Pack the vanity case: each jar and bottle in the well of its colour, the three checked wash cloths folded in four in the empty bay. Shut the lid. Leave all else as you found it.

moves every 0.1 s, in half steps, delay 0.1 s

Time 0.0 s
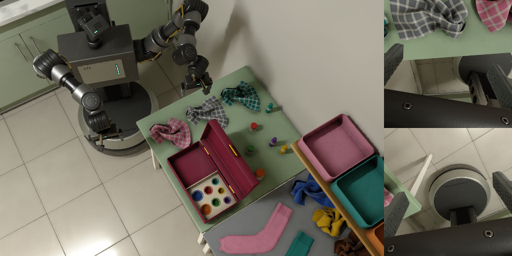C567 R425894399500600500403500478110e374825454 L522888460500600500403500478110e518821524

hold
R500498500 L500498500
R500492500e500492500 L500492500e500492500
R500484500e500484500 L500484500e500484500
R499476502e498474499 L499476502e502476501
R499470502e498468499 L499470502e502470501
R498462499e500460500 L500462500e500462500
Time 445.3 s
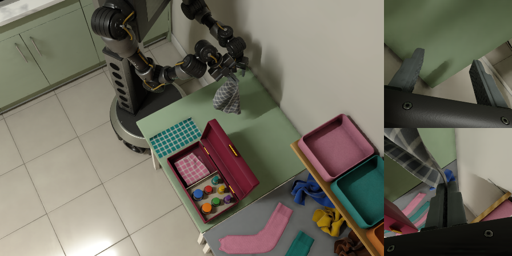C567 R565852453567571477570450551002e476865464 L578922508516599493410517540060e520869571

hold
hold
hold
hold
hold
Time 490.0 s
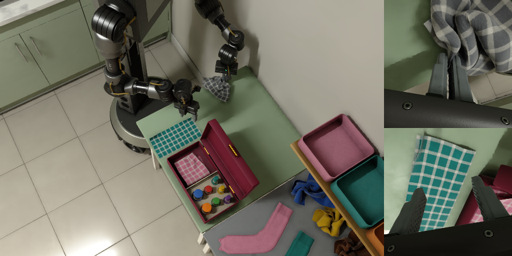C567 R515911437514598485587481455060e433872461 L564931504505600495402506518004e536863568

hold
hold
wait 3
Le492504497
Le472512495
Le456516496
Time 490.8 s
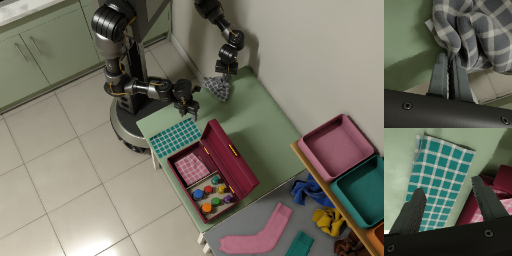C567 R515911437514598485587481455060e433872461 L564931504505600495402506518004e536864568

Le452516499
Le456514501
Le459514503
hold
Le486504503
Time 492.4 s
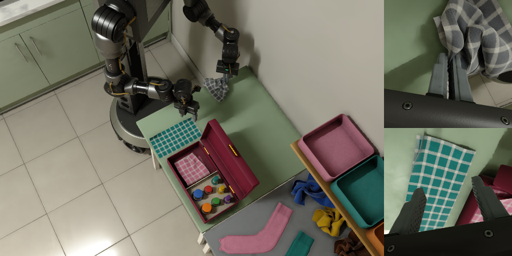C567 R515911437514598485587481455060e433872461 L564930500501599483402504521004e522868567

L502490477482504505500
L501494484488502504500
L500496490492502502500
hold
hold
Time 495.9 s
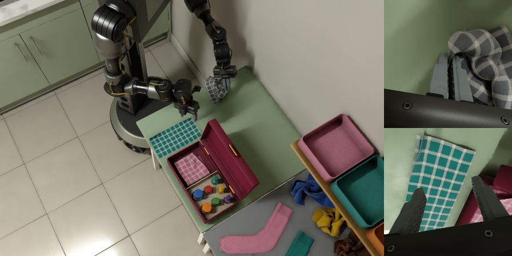C567 R515911437514598485587481455060e433872461 L566927485521583448410537522004e522870582

L519524494506498502506
L521518495506498502520
L518510498507498505500
L517502504505498503519
L514492512506498502500
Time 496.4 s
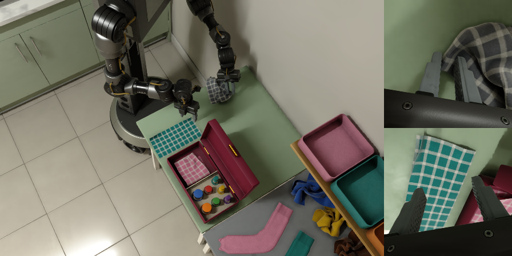C567 R515911437514598485587481455060e433872461 L571932484520586453408533522024e526868576

L513482516508500503506
L510470521509500504500
L506466523512502504506
L501464527515502503500
L499462529517504504505
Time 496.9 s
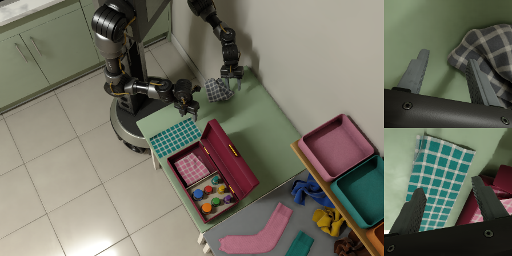C567 R515911437514598485587481455060e433872461 L574928488518589459407530523049e528868576

L498466528517504504500
L497472522515504503500
L497482515510502502500
L498488510506502502500
L498496506504502501500
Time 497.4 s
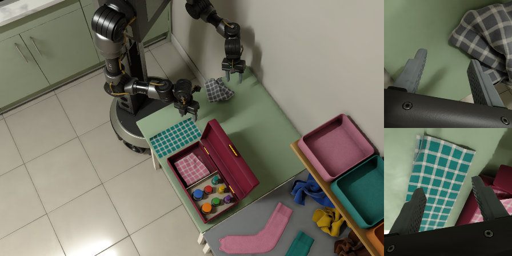C567 R515911437514598485587481455060e433872461 L574919494515594471408524530054e525868571

L499498502
L500500500
hold
hold
R504502505502502501500
R508504510501506503500
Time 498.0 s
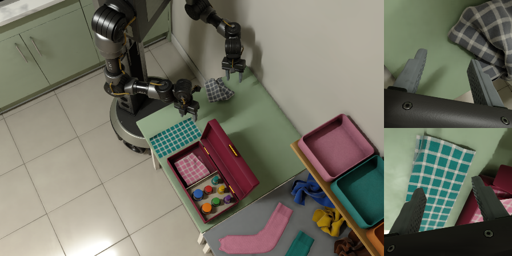C567 R515911437514598485587481455060e433872461 L574919495514595472408523531054e524868570

R514508522502510504500
R518514530504514508500
R528518541507520507500
R535520548509524508494
R537522555510526510500
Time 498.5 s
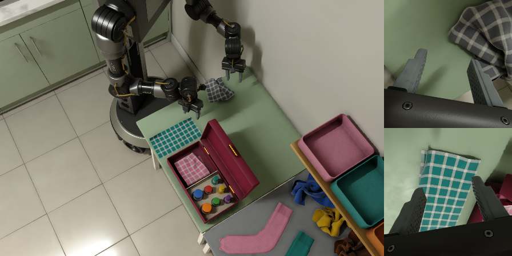C567 R519914443508599487583486446060e439872459 L574919495514595472408523531054e524868570

R538522558509528511500
R538524558510528510500
R538524558511528508500
R536522554510528507500
R535522551508530506500
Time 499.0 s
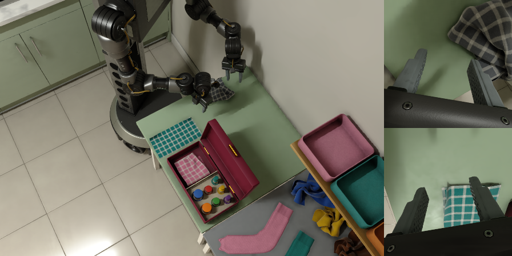C567 R529920458497600495568499426054e453871464 L574919495514595472408523531054e524868570

R532524544505530503500
R532524542504530501500
R528524537503530499500
R528524537503532499500
R526524533500530500500
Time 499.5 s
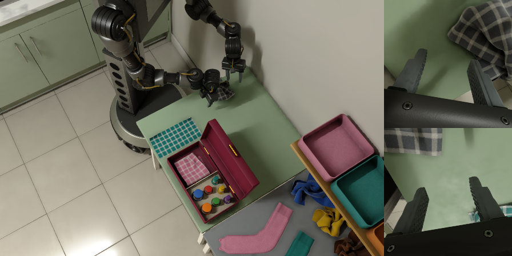C567 R537926469493600501545504411054e463869469 L574919495514595472408523531054e524868570

R524520532500528500500
R515512517
R505504506501506498500
R500500500
hold
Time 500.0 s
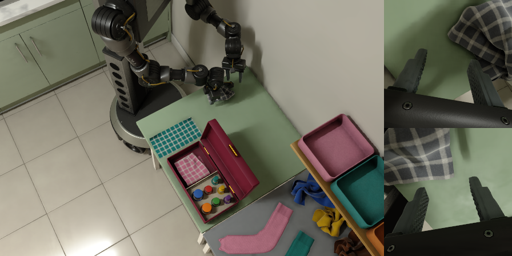C567 R542931475493600503528505404054e468868472 L574919495514595472408523531054e524868570

Re504498491
hold
Re514496488
hold
Re520494492
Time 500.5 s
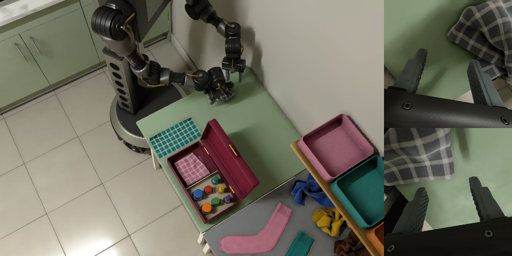C567 R542931475494600503528504404054e469867471 L574919495514595472408523531054e525868570

Re522492489
Re526490487
R505504503502504501500
R511510512502512501500
R513512516500514500500
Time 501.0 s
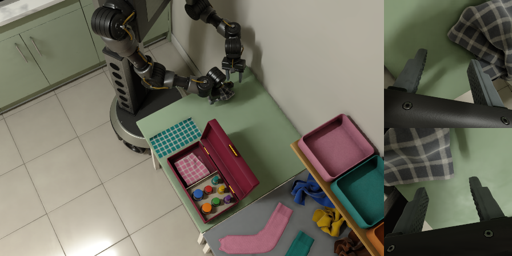C567 R542931475494600503527505404054e474866468 L574919495514595472408523531054e524868570

R509508511500512500500
R505504506
hold
hold
hold
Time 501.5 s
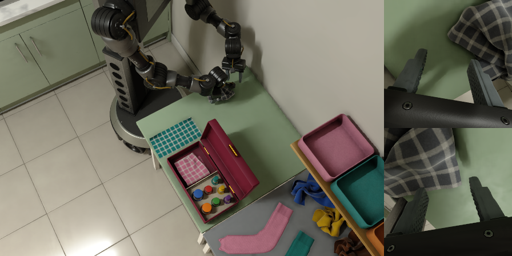C567 R545933478494600504519505402054e476865467 L574919495514595472408523531054e524868570

R499502502
R499504502
R499506502
R499510502
R501514503
R501516503
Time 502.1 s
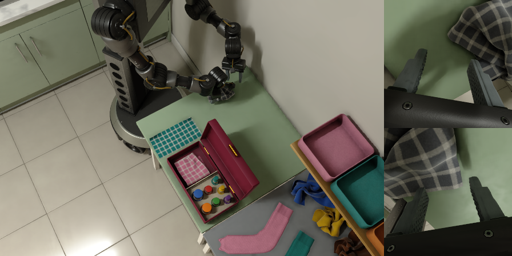C567 R544934478494600504520505402054e476865467 L574919495514595472408523531054e524868570

R501516503
R499516504
R499514504
R501512503
R499510502
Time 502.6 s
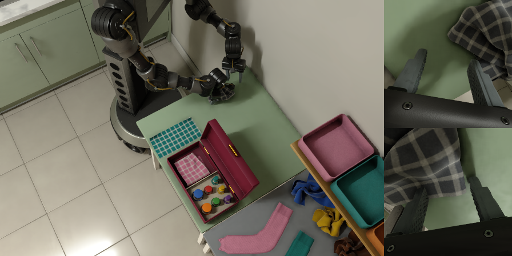C567 R545938479494600504520505402054e477864465 L574919495514595472408523531054e524868570

R499506502
hold
hold
R500502500500500500493
hold
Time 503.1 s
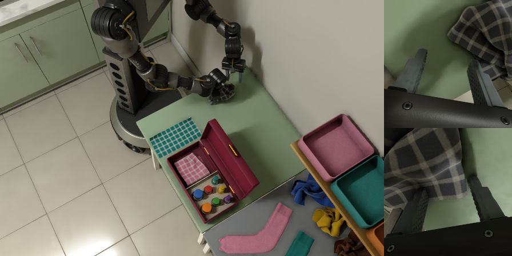C567 R545939479494600504520505402054e478864464 L574919495514595472408523531054e524868570

hold
hold
R499502502502500501495
hold
R499502502500500500497
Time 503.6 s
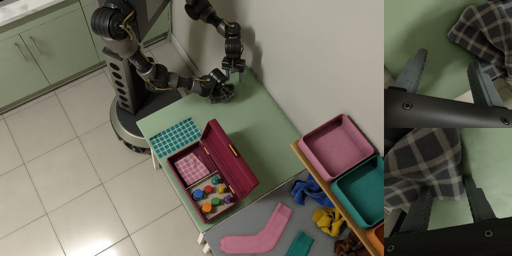C567 R545939479494600504520505402043e478864464 L574919495514595472408523531054e524868570

hold
hold
hold
R498502499502498501496
hold
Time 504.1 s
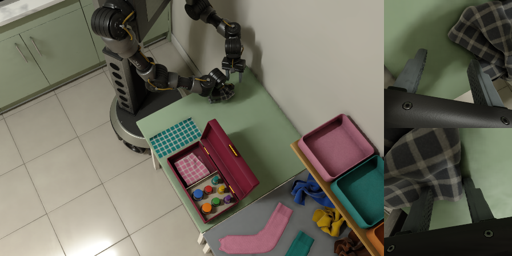C567 R545939479494600503520504402036e478864464 L574919495514595472408523531054e524868570

hold
hold
R500502500500502500494
hold
hold
hold
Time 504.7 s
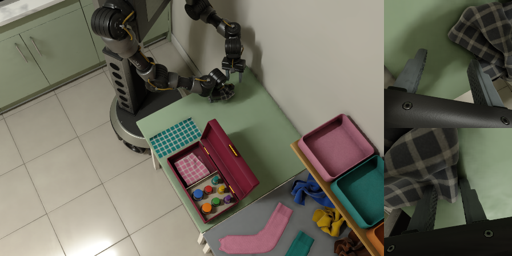C567 R545940479494600503520504402030e478864464 L574919495514595472408523531054e524868570

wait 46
R500500500502500501494
hold
hold
R499502502
hold
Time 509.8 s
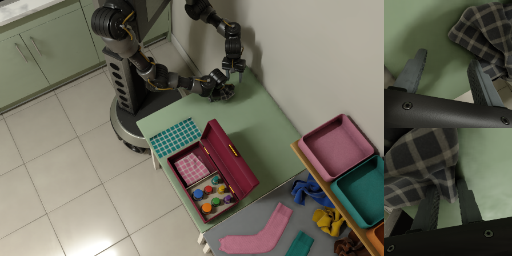C567 R545939479494600504520505402024e478864464 L574919495514595472408523531054e524868570

R500502500500500500497
hold
hold
R498500499500500500496
hold
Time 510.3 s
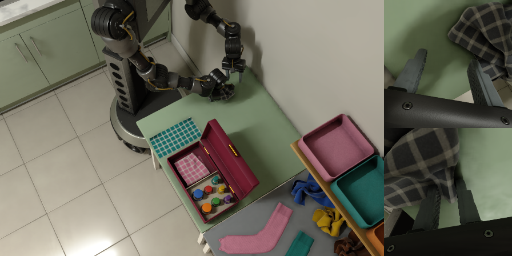C567 R545940479494600504520505402018e478864464 L574919495514595472408523531054e524868570

hold
hold
R500502500500500500494
hold
hold
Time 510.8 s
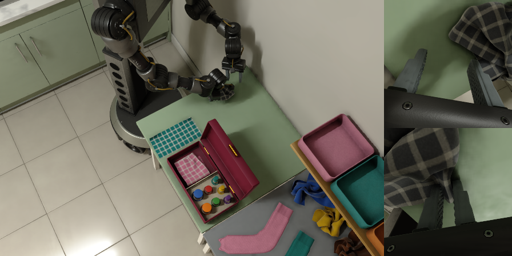C567 R544940479494600504520505402014e478864464 L574919495514595472408523531054e524868570

hold
R500500500500500500494
hold
R500502500
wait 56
R499502502
hold
R499498502
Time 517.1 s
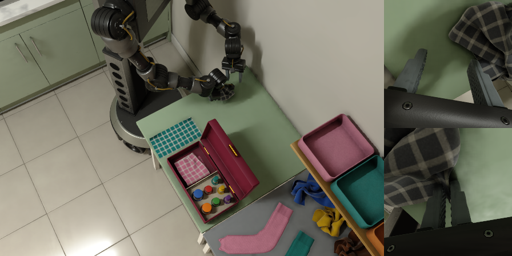C567 R545939479494600504520505402008e478864464 L574919495514595472408523531054e524868570

R498494499
R499490497498498499500
R498486496498498499495
R499482494497498498500
R500478493497496498500
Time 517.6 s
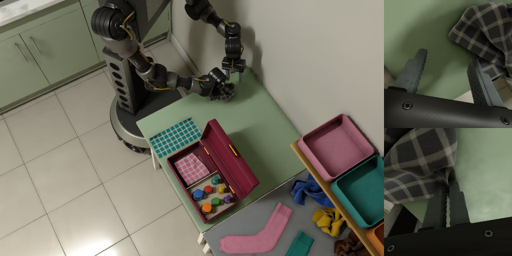C567 R544937479495600503520504402006e476865465 L574919495514595472408523531054e524868570

R498476492497496498500
R497480493496498499500
R497484493496498499500
R499488494
hold
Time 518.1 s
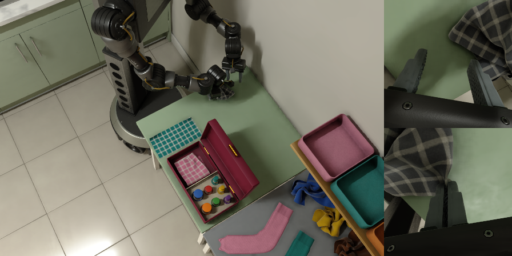C567 R544932477496600500523500403003e474866466 L574919495514595472408523531054e524868570

R500496500
hold
hold
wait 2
Re491504503
Re483506507
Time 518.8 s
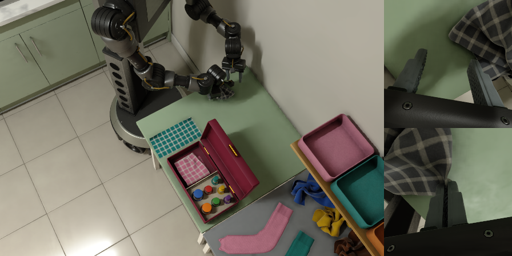C567 R544931477496600499523500403003e474866467 L574919495514595472408523531054e524868570

Re480508511
hold
Re483506507
hold
hold
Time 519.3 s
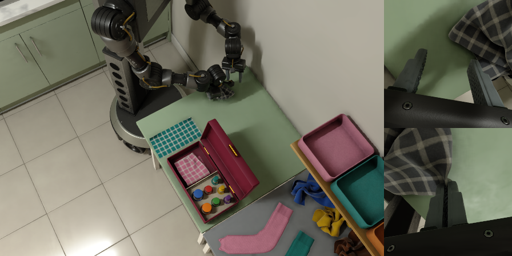C567 R544931477496600500523501403003e470867469 L574919495514595472408523531054e524868570

Re491504506
R501498498498498499500
R499494497498496496500 L499500502
R504484491496494495500 L497500505502498501500
R504478488497490493500 L496502509
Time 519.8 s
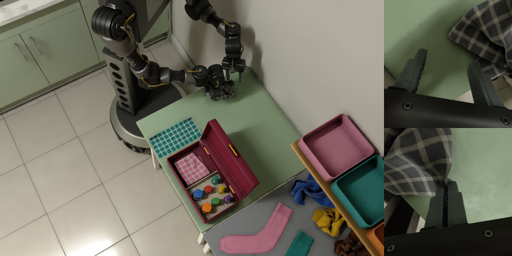C567 R544930476497600499524499403003e468868470 L574919495514595472408523531054e524868570

R506466480494486491500 L494502513502498501500
R504460476494484488500 L493502517502496501500
R508452474492480487500 L492502519502496501500
R509450472491478484500 L492504519502496501500
R512448472491478484500 L492504519502496501500
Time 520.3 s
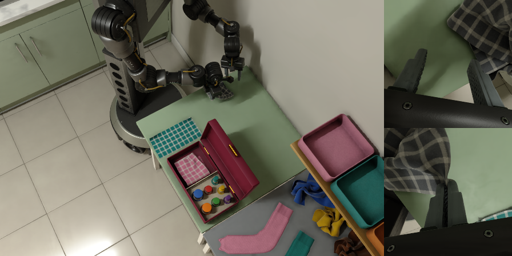C567 R545921471507600494536492407003e465869465 L572919499514596474407521529054e522869571

R509450472493476485500 L493502517502496501500
R512450476492474487500 L494502515502496501500
R512454479490474490500 L493502514503498502500
R514456483489472492500 L494502513
R514460488487472494500 L497502508502498501500
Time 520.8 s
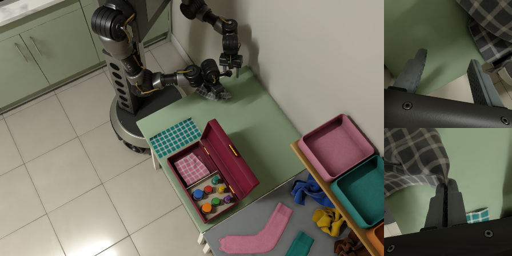C567 R548908465521597489554480418003e462870461 L570920503514596476406520526054e518870572

R514462490486472495500 L500502507
R516464491485470497500 L498502506
R516464491485470497500 L498500506
R516464491486470495500e508494481 L498500506500498500500
R516462491487470494500e505494482 L497500505
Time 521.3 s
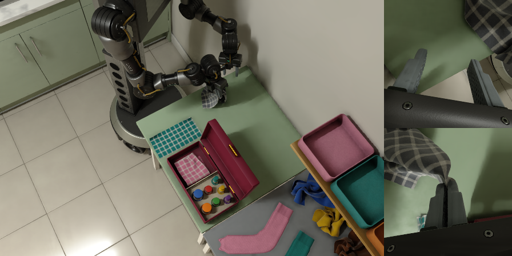C567 R552898462528595484572468438003e464869458 L570920505513596477405519526054e517870573

R515464493486470493500e505496489 L497502505
R516462494487470491500e506498495 L497502505502500501500
R517462493487472491500 L498502506
R517462493490472490500 L497500505502498501500
R516462494490472490500 L497500505
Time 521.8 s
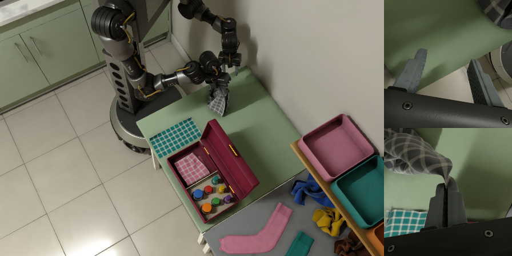C567 R556889460539590482583457464003e465868455 L569921506513597478405518525054e516870573

R517464497490472490500 L497500505
R519462496487472491500 L498500506
R521462498486472493500 L498500506
R523462499485472494500 L499500504500498500500
R524464500483472496500
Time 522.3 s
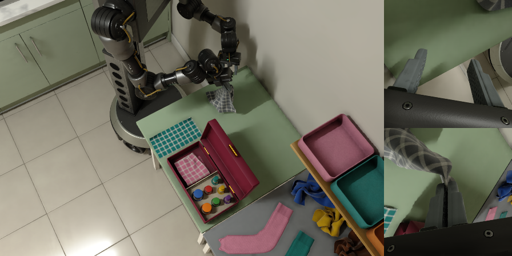C567 R561879459550585484585448490003e467868457 L568921508513597479405518524054e515871573

R526464501482472497500 L499502502
R528464502483472496500 L498502503
R528464502482474495500
R527464504483474493500 L498500503
R526464501483474493500 L498500503502500501500
